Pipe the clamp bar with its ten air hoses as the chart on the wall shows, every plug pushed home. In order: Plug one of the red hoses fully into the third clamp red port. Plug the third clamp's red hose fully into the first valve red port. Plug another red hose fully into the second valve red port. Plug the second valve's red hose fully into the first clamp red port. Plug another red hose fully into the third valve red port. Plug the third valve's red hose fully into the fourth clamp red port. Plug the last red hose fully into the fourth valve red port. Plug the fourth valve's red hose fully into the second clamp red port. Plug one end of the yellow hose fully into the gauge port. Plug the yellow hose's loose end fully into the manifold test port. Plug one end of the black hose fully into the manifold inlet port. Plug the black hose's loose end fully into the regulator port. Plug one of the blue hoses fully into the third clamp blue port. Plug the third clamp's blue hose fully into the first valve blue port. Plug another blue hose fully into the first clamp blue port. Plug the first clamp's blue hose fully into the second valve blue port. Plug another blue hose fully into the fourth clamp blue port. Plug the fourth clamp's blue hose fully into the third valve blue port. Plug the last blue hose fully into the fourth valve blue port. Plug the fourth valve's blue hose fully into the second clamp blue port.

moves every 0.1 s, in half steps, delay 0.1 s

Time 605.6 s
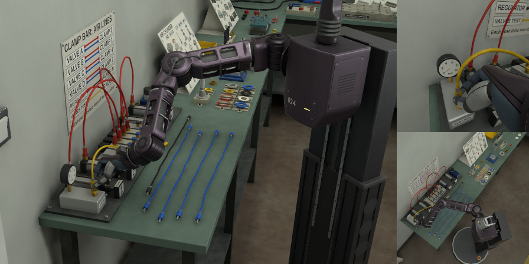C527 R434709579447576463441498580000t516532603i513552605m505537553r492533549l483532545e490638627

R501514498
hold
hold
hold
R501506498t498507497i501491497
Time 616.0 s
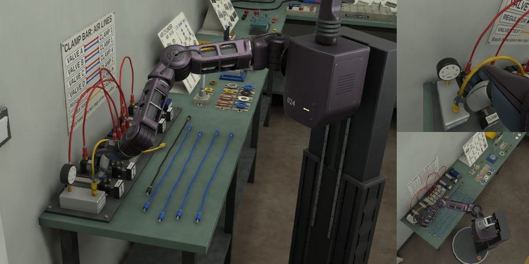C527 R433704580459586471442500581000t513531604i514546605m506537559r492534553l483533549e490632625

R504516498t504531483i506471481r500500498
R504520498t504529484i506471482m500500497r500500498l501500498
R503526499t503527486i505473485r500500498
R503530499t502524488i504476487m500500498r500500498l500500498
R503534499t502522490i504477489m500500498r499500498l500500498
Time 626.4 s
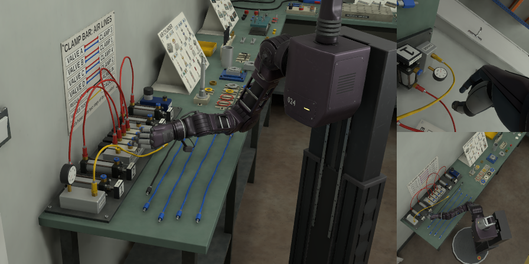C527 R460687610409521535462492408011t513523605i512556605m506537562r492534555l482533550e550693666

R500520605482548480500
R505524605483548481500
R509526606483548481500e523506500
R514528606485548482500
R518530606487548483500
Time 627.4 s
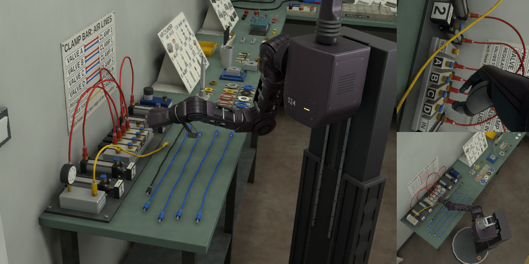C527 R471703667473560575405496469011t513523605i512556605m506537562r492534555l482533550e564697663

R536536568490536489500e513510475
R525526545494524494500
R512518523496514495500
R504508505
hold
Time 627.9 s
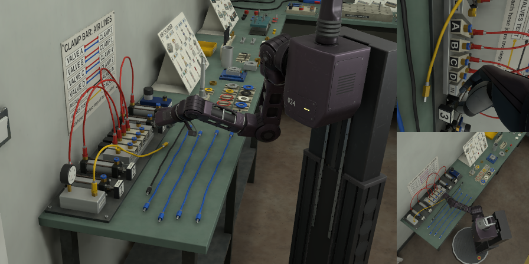C527 R478711680496567574400503492011t513523605i512556605m506537562r492534555l482533550e566698659

hold
hold
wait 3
R497500498
hold
hold
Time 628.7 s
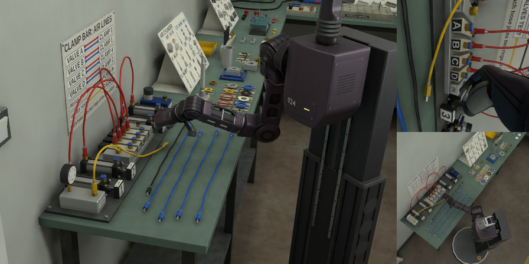C527 R478711680496567574400503492011t513523605i512556605m506537562r492534555l482533550e565698659

hold
R502520501500510500500
R502542501500518500500
R502554501500522500500
R500552500500520500500
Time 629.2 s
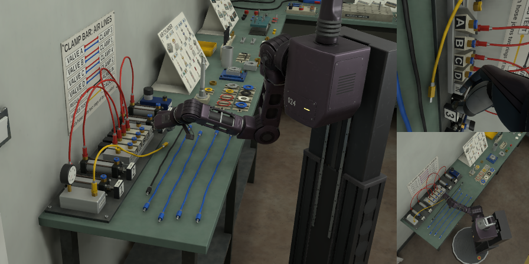C527 R478716680502567574400503500011t513523605i512556605m506537562r492534555l482533550e565700654

R500532500500512500500
hold
R501500498
hold
hold
R505514496502502501500t500499500i500501500
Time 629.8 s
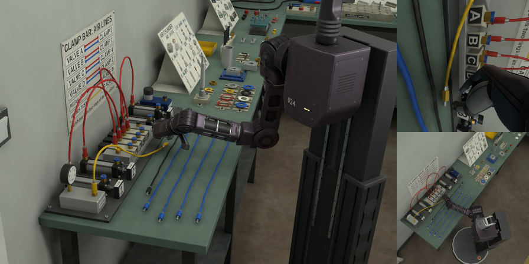C527 R478722681508567574400503508011t513523605i512556605m506537562r492534555l482533550e564700652

R509528496502504501500
R508532498
R504526498
R502520497
R501514498
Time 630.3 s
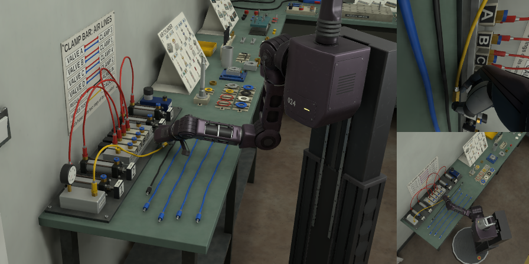C527 R479728680509567574400502509012t513522605i513556605m506537562r492534555l482533550e565701650

hold
hold
hold
R498488499t500501500
R498468499t501506499i501496499m500500499r500500499
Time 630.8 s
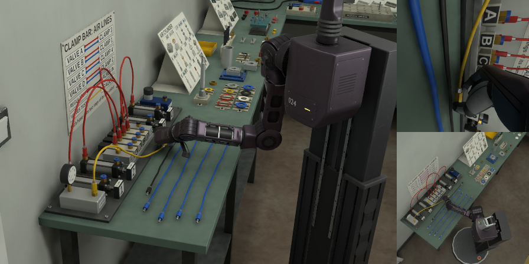C527 R480728680508567574400502509012t513522605i512556605m506537562r492534555l482533550e566701650

R497444501500490500500t501511497i502490497m500500497r500500498l500500498
R498432499500482500500t501515496i502486496r500500497
R499430502500476500500t499496501i499503501m500500501r500500501l500500501
R498436503500478500500l500500501
R498458503501484498500
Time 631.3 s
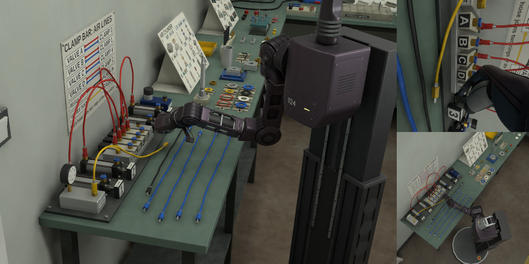C527 R478713681497567574400502495004t513527604i513552604m506537562r492534555l482533549e566699658

R498484499l500500501
hold
hold
hold
R501522498499510502500
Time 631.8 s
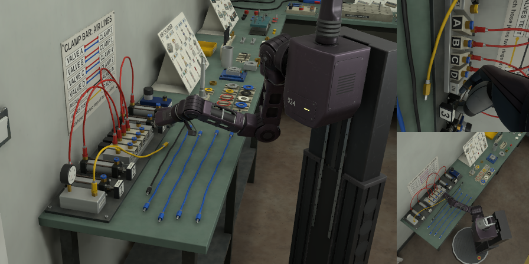C527 R478711681496567574400503492010t512523605i513555605m506537562r492534556l482533550e566698660

R501544498499520502500
R499554497500524500500
R498550496500520500500
R499534497500512500500
hold
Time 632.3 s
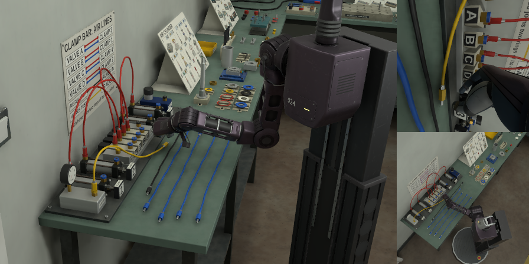C527 R478722681507567574400503508010t512523605i513555605m506537562r492534556l482533550e564700651

hold
hold
hold
R505512496t500499500i500502500
R509526493
R509530493
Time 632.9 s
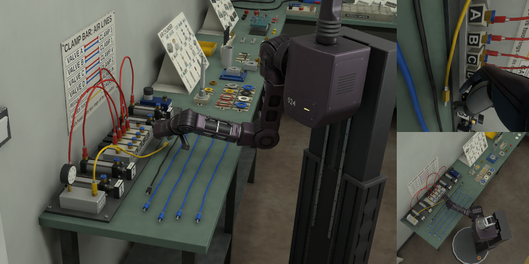C527 R479724681507567574400502508011t512523605i513555605m506537562r492534556l482533550e565701651

R505526496
R502520497
R501514498
hold
R501506498
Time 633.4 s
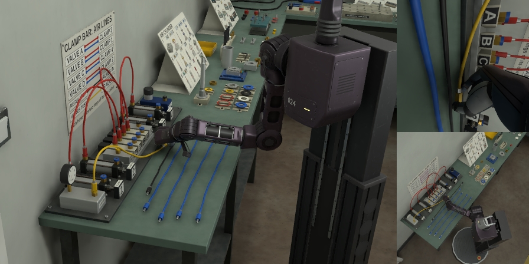C527 R480729680507567574400502508012t512522605i512556605m506537562r492534556l482533550e566701650

R498506499501500498500i500501501
hold
hold
R498504499t501506500i501495500
R496502500i501494500
R496502500i501494500
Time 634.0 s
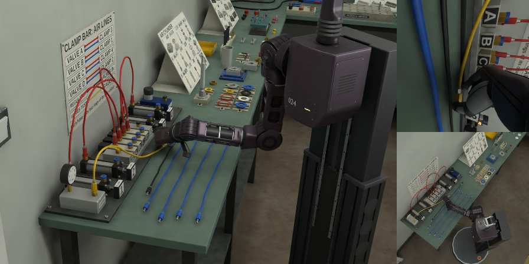C527 R479729680507567574400502508008t513525605i513553606m506537562r492534556l482533550e566701650

Rt501507498i501494498
Rt503524491i504480491m500500498r500500498l500500498
Rt505536480i507468480m500500497
R501494498t505536479i507467479r500500497l501500498
R501486498t503528487i505475487m500500497l501500498
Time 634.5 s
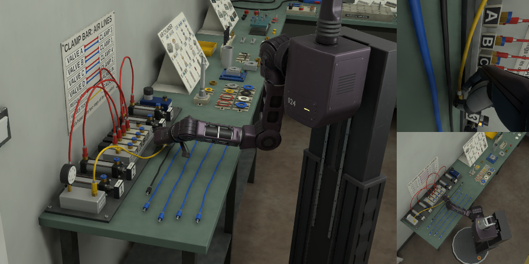C527 R479729680507567574400502508002t513529604i513549604m506537560r492534554l482533549e565701650

R501476498t502519492i503482492r500500498e497496510
R501472498t502517493i503484493m500500497r500500498l500500498
R501478498r500500498l500500498
Rm500500497r499500498
hold
